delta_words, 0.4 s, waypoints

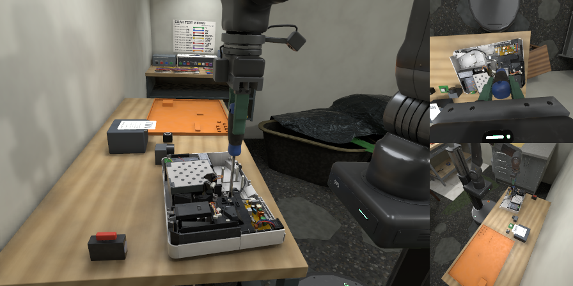R 47 160 447, 1 100 0, 15 0 -99, 32. Camera 379, 2 41 91, 100 -5 0

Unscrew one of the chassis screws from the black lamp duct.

R right 0 tipaway 1 cw 23 close 9
